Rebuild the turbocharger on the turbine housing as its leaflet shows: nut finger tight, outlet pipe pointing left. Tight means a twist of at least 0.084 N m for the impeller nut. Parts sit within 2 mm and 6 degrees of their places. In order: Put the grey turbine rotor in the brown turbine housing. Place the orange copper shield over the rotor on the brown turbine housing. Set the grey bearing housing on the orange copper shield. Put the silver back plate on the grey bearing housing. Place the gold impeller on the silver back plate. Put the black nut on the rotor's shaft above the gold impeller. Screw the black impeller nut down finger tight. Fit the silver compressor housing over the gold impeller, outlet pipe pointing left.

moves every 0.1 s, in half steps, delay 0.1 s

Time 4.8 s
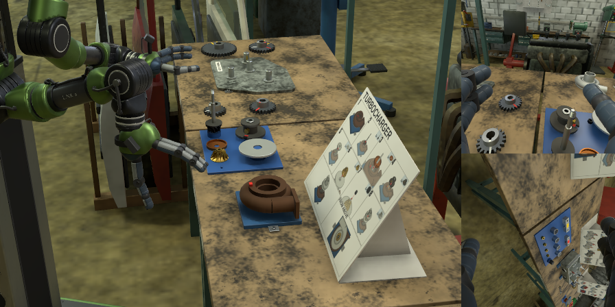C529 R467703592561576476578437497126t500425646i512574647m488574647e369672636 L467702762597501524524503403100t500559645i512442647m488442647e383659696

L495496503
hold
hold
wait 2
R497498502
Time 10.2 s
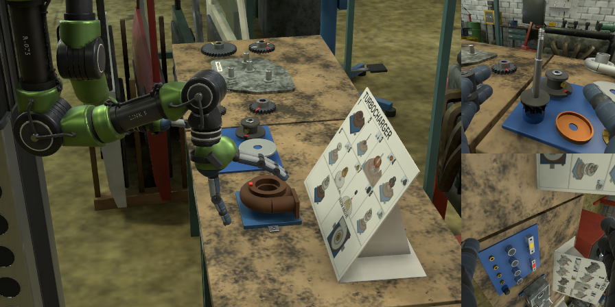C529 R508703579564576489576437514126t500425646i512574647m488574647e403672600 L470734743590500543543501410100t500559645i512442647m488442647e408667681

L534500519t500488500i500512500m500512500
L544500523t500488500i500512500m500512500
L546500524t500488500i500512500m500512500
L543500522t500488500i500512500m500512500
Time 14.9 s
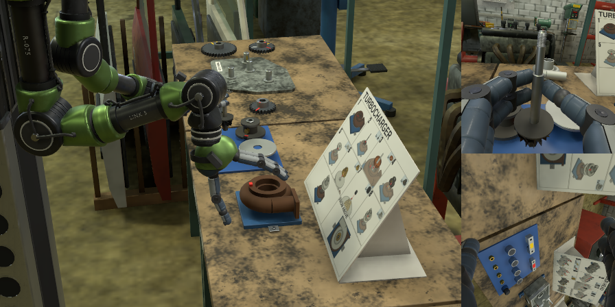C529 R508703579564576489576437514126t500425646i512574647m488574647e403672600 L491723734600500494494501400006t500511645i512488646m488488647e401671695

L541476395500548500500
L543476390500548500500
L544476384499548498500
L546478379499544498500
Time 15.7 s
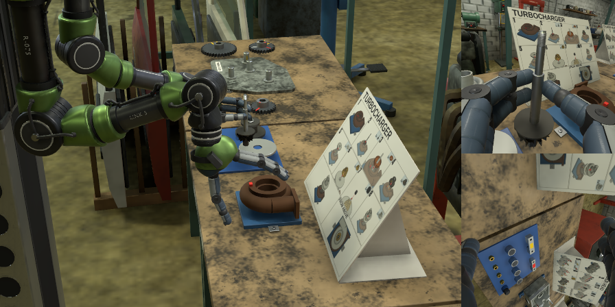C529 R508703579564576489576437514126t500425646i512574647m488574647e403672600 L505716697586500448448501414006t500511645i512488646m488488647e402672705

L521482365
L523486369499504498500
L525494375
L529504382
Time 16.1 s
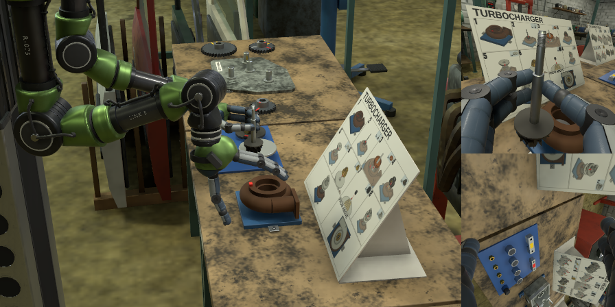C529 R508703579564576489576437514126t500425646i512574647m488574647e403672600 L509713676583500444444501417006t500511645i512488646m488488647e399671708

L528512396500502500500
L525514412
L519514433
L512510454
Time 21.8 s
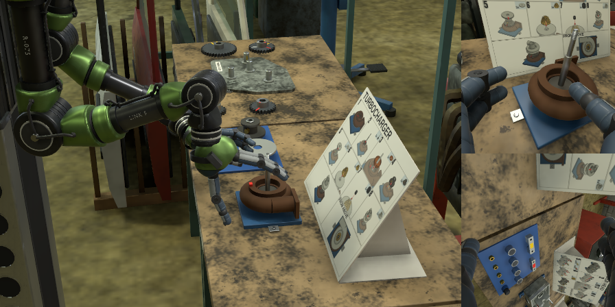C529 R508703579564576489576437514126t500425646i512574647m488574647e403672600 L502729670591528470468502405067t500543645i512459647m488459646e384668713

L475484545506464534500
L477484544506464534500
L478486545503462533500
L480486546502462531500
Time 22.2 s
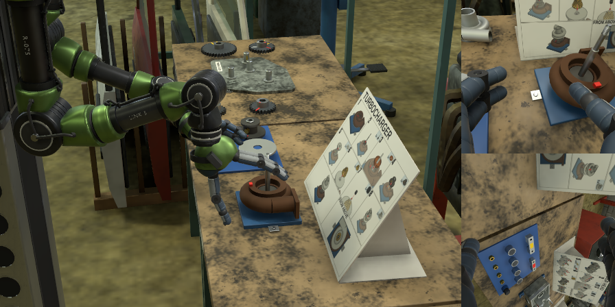C529 R508703579564576489576437514126t500425646i512574647m488574647e403672600 L498727678588546489486502401067t500543645i512458647m488458646e375665716

L480488549500462532500
L481490548498464533500
L480496549497464534500
L482500549494464534500
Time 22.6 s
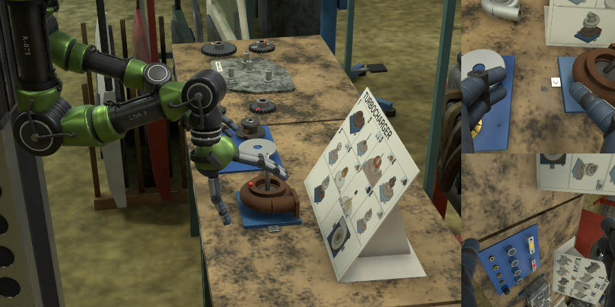C529 R508703579564576489576437514126t500425646i512574647m488574647e403672600 L495725686579561506506502400067t500543645i512458647m488458646e371663719

L484504553492462535500
L486510556491462533500
L487514558491462533500
L487520561489464532500
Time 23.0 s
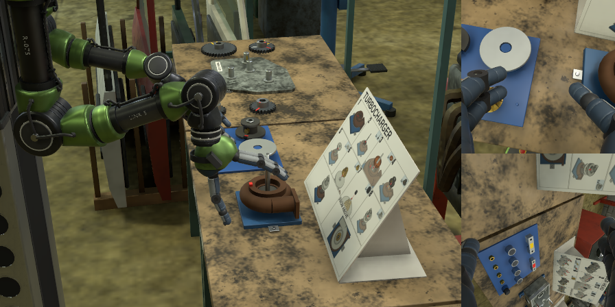C529 R508703579564576489576437514126t500425646i512574647m488574647e403672600 L492726694564575517525501403067t500543645i512458647m488458646e370663717

L488522560487464533500
L489524562486464531500
L489524562485464530500
L490524563483464531500
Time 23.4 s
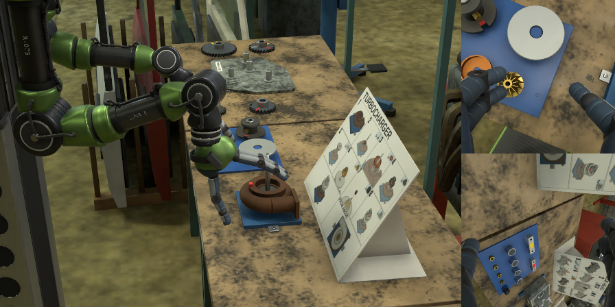C529 R508703579564576489576437514126t500425646i512574647m488574647e403672600 L490730703545586523544501410067t500543645i512458647m488458646e373664712

L489524564482464529500
L489526564479464528500
L489526564478464526500
L490526566478466526500
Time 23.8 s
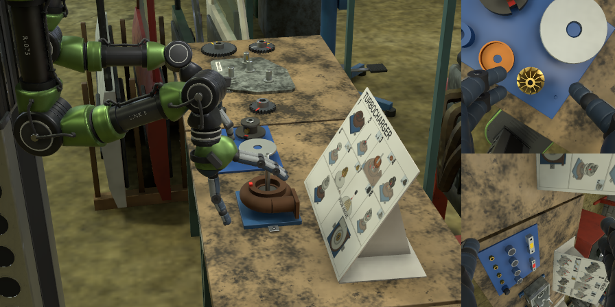C529 R508703579564576489576437514126t500425646i512574647m488574647e403672600 L488734713526594520560500420067t500543645i512458647m488458646e379667706

L489524564477466525500
L489524564476466523500
L490522559477468520500
L492522553479472516500
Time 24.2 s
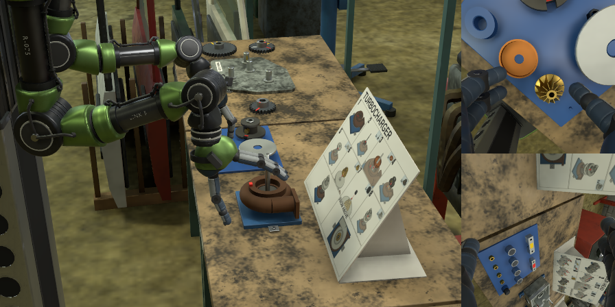C529 R508703579564576489576437514126t500425646i512574647m488574647e403672600 L487738724510599511574500433067t500543645i512458647m488458646e387669702

L492516542485478513500
L494510529489484509500
hold
hold
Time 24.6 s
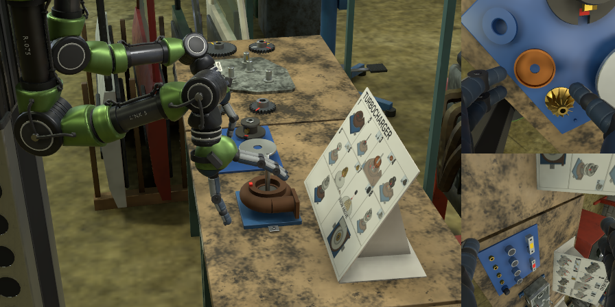C529 R508703579564576489576437514126t500425646i512574647m488574647e403672600 L486741730501600502582500443067t500543645i512458647m488458646e394670702

hold
hold
L497512499
L497526499
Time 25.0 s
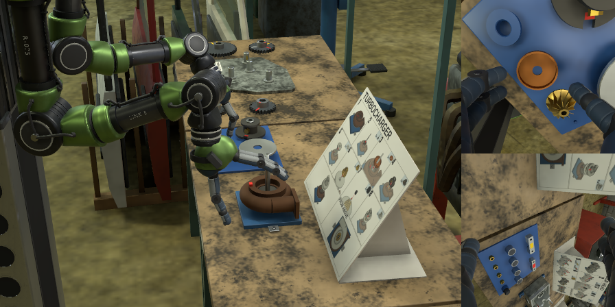C529 R508703579564576489576437514126t500425646i512574647m488574647e403672600 L485741731500600500584500446067t500543645i512458647m488458646e395671702

L496542498
L496552498500500500500
L497550499
L496540500
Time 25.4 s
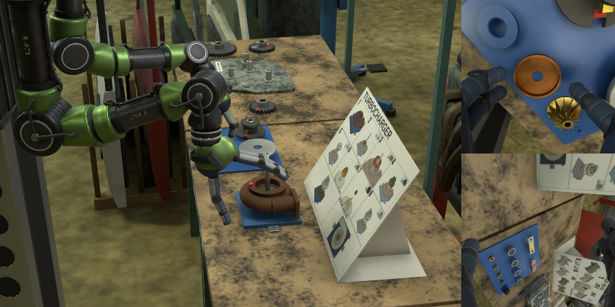C529 R508703579564576489576437514126t500425646i512574647m488574647e403672600 L485748731500600500584501446067t500543645i512458647m488458646e396671702

L498522501500500500500
hold
hold
Lt500496500i500504500m500504500
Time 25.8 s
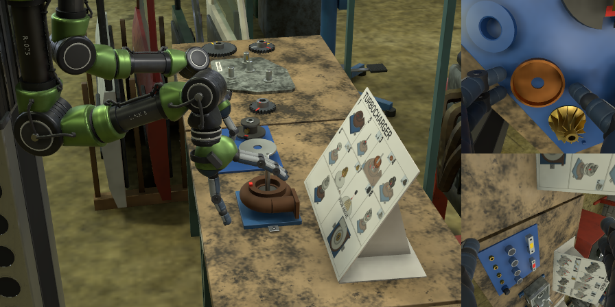C529 R508703579564576489576437514126t500425646i512574647m488574647e403672600 L485752731499600501584501446067t500543645i512458647m488458646e397671703

Lt500495500i500505500m500505500
hold
Lt500495500i500505500m500505500
Lt500495500i500505500m500505500
Lt500495500i500505500m500505500
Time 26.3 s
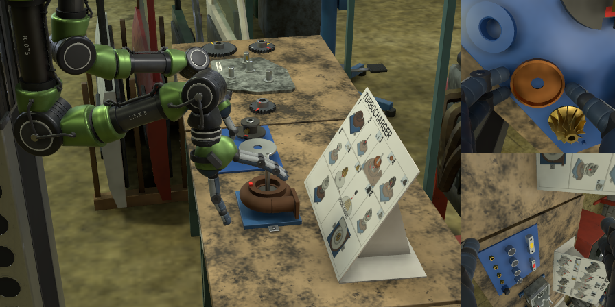C529 R508703579564576489576437514126t500425646i512574647m488574647e403672600 L485752731499600501584501446058t500538645i512462646m488463646e397671703

Lt500495500i500505500m500505500
L496502500t500500501i500505500m500505500
Lt500496500i500503500m500503500
Lt500487498i500509499m500509499
Lt500478494i500514497m500514497
Lt500477493i500516496m500516496
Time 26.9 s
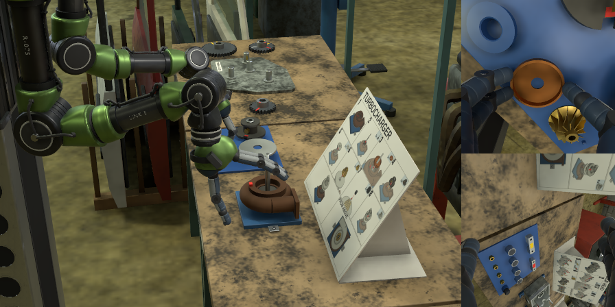C529 R508703579564576489576437514126t500425646i512574647m488574647e403672600 L485752731500600500584500446052t500534645i512465647m488466647e397671703

Lt500478493i500519496m500519496
L497496499t500479494
L497484499t500480495
L500470493500502500500
L507448480500504500500t500483496
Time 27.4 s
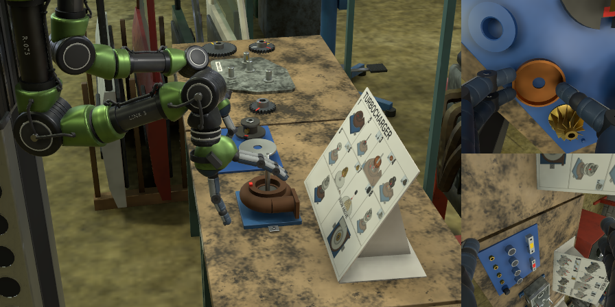C529 R508703579564576489576437514126t500425646i512574647m488574647e403672600 L485751731500600500584500446042t500528643i512469646m488469646e397671703

L516434456499510498500t500481494i500513497m500513497
L525432428499516498500
L532434403496524498500
L539438387496526498500
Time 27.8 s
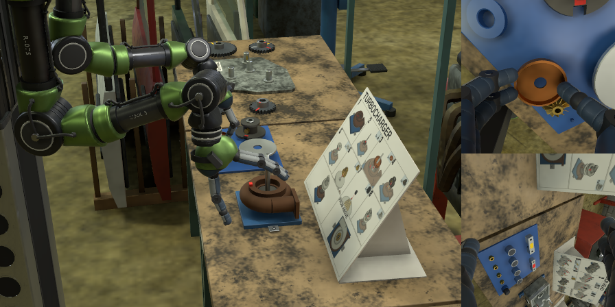C529 R508703579564576489576437514126t500425646i512574647m488574647e403672600 L487742726500600500581500442041t500529644i512471646m488471646e394671703

L543438383495528496500
L545440382495528496500
L546440383495528496500
L548440382494528497500
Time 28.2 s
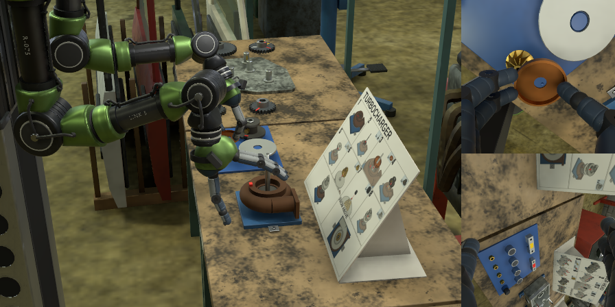C529 R508703579564576489576437514126t500425646i512574647m488574647e403672600 L494733708502600499572498431041t500529644i512470646m488471646e395671707

L547440381494528497500
L547438381494528497500
L547438381494528497500
L548440382494528497500
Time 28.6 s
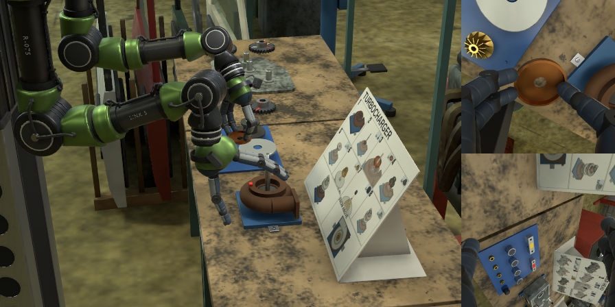C529 R508703579564576489576437514126t500425646i512574647m488574647e403672600 L502723689503600496560495420042t500529644i512470646m488471646e403672710

L546444383494528497500
L545448386495526499500
L543458390496524498500
L541474395496520498500
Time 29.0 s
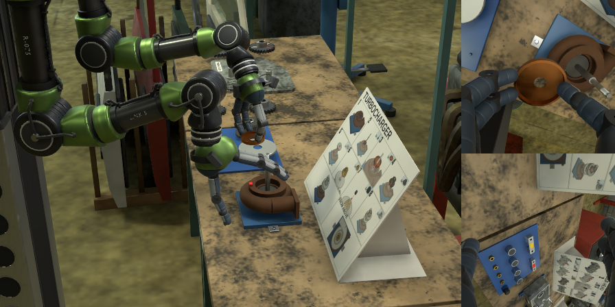C529 R508703579564576489576437514126t500425646i512574647m488574647e403672600 L509714670504600493547492412042t500529644i512470646m488471646e415672709

L534488411496516498500
L525498432497512499500
L516502456
L508502477
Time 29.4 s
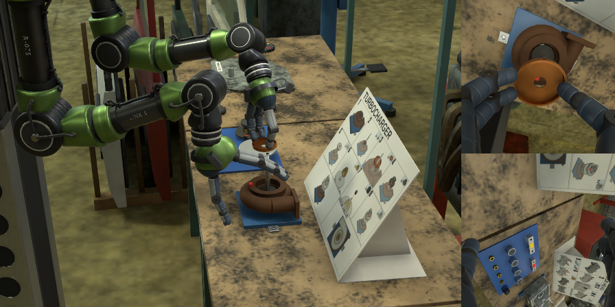C529 R508703579564576489576437514126t500425646i512574647m488574647e403672600 L516711655504600492538491408042t500529644i512470646m488471646e426670704

hold
hold
hold
L500500500498500501500
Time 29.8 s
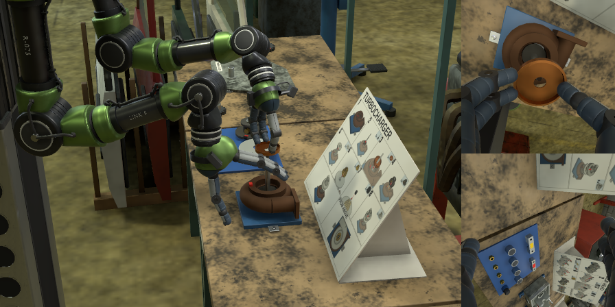C529 R508703579564576489576437514126t500425646i512574647m488574647e402672600 L517712652504600491537490408042t500529644i512470646m488471646e428670703

L500504500497500502500
L500510500496500505500
L497514499
L497522499
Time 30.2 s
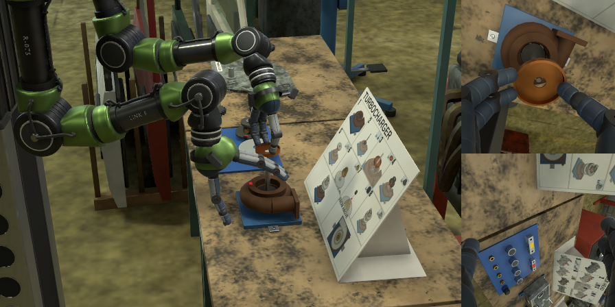C529 R508703579564576489576437514126t500425646i512574647m488574647e402672600 L517713652502599490537490408042t500529644i512470646m488470646e428670703

L496530500498500501500
L495540499i500512498
L495550499
L495556499
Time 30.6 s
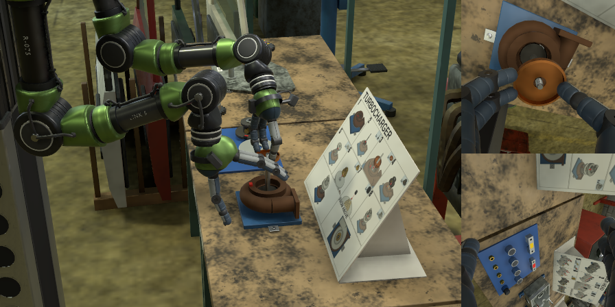C529 R508703579564576489576437514126t500425646i512574647m488574647e402672600 L517718652501599489537489408042t500529644i512470646m488470646e428670703

L497560499t500480493
L499558503
L499556503
L499552503
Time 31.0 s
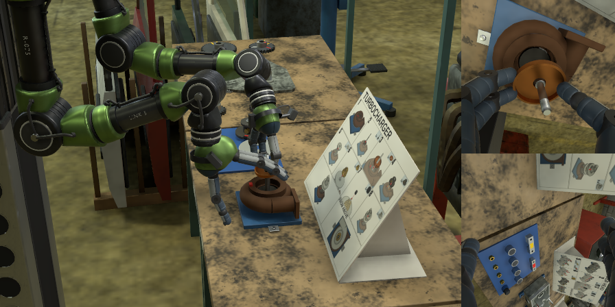C529 R508703579564576489576437514126t500425646i512574647m488574647e402672600 L517728652501599489537489408042t500529644i512469646m488470646e428670703

L498542501
L498530501
L498520501
hold
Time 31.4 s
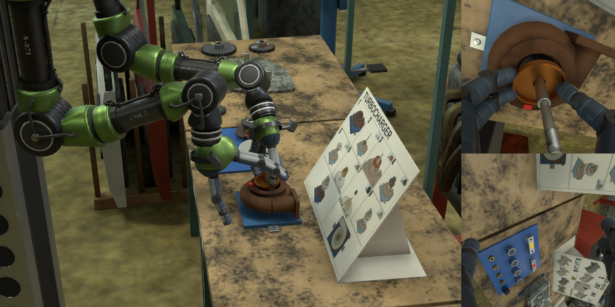C529 R508703579564576489576437514126t500425646i512574647m488574647e403672600 L517734652501599489537489408042t500529644i512469646m488470646e429670703

L498504501
hold
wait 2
Lt500485495i500510498m500510498
Lt500495499i500503500m500504500
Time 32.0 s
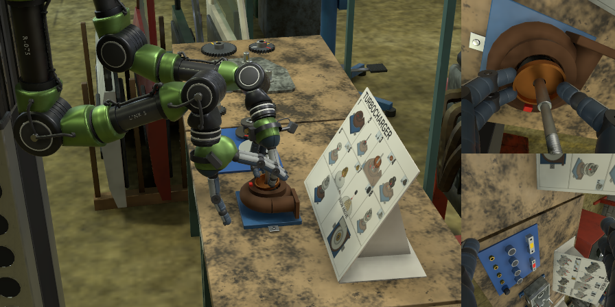C529 R508703579564576489576437514126t500425646i512574647m488574647e403672600 L517735652501599489537489408042t500529644i512469646m488470646e429670703

Lt500501500i500499500m500499500
Lt500502500i500498500m500498500
Lt500503500i500496500m500496500
Lt500504500i500495501m500495500
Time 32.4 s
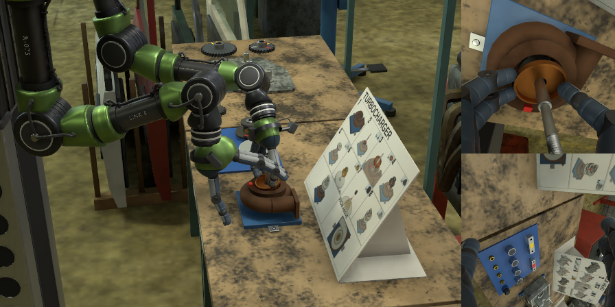C529 R508703579564576489576437514126t500425646i512574647m488574647e403672600 L517735652501599489537489408044t500530644i512469645m488469646e429670703

Lt500509501i500489501m500490500
L499502503t500508501i500488501m500489500
Lt500506501i500486501m500489501
L498498504t500504501i500487501m500491501
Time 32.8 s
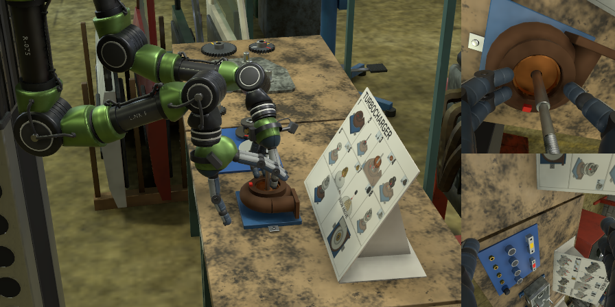C529 R508703579564576490576437514126t500425646i512574647m488574647e403672600 L517735651501599489537489408057t500538645i512465646m488462646e429670703

L496486505t500507500i500483500m500488500
L497466506t500506500i500485500m500489500
L497434506i500494500m500497500
L498406508i500504500m500503500
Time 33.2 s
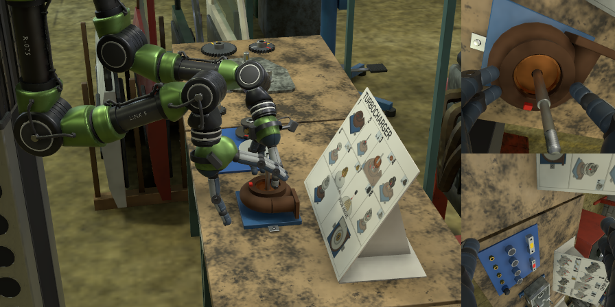C529 R508703579564576490576437514126t500425646i512574647m488574647e403672600 L517733652501599489537489408078t500545645i512448646m488450646e429670703

L497392511i500507500m500505500
L496396521i500506500m500504500
L494424545503496501500
L493456571503494501500i500502500
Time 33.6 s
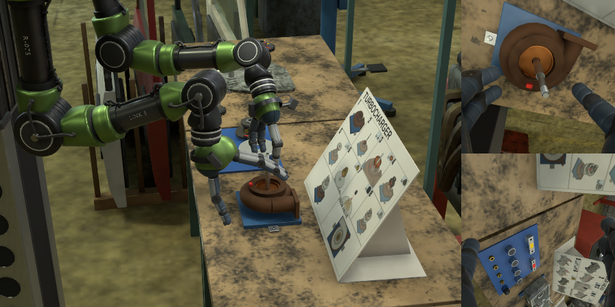C529 R508703579564576490576437514126t500425646i512574647m488574647e402672600 L517718653502599489537489408076t500546645i512452646m488453647e428670704

L488492599504492502500
L487516618504492502500
L486530631505490501500
L486536635505490501500
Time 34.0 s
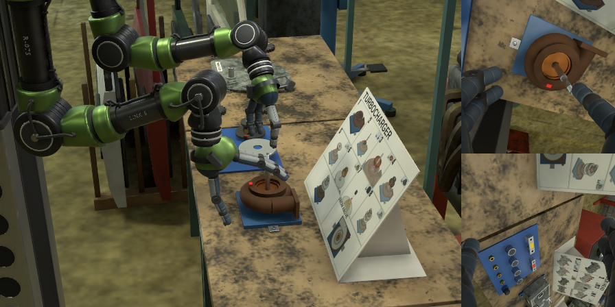C529 R508703579564576490576437514126t500425646i512574647m488574647e403672600 L516714667501599490541490409075t500546645i512454646m488454647e424671707

L488536634504488500500
L488534634505490501500
L487534633507490500500
L487532633507490500500
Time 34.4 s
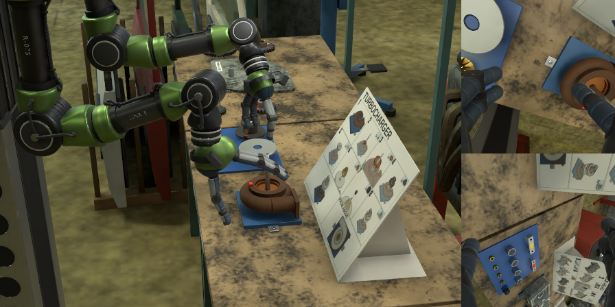C529 R508703579564576490576437514126t500425646i512574647m488574647e403672600 L514720688501600492546492412075t500546645i512454646m488454647e419672710

L486532631505490501500
L485532629505488501500
L487534630505488501500
L490534631507488500500
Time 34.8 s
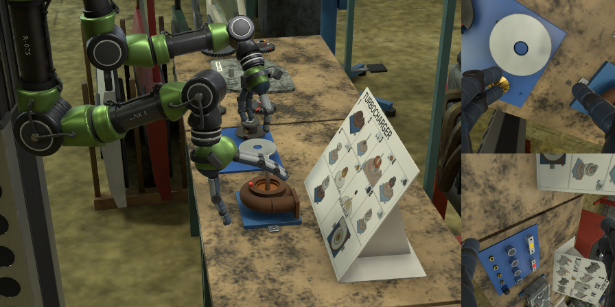C529 R508703579564576490576437514126t500425646i512574647m488574647e403672600 L512725710501600495551495414075t500546645i512454646m488454647e418672711

L490534635507490500500
L489532633505490501500
L489530624505492501500
L489526605505492501500
